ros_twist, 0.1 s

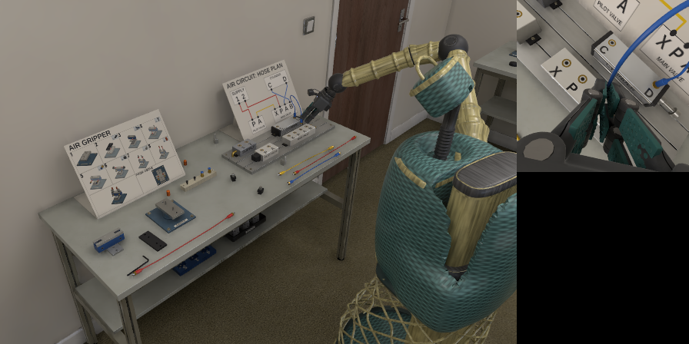R 864 -95 938, 41 39 -82, 69 -73 0, 5. Base. Camera -735 1149 2029, 70 -43 -57, -52 -85 0

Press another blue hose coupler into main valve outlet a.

twist: {linear: {x: -0.003, y: 0.001, z: -0.046}, angular: {x: 0.06, y: -0.08, z: 0.00}}
gripper: {position: 0.000}
cmd_vel: {linear: {x: 0.000, y: 0.000}, angular: {z: 0.00}}
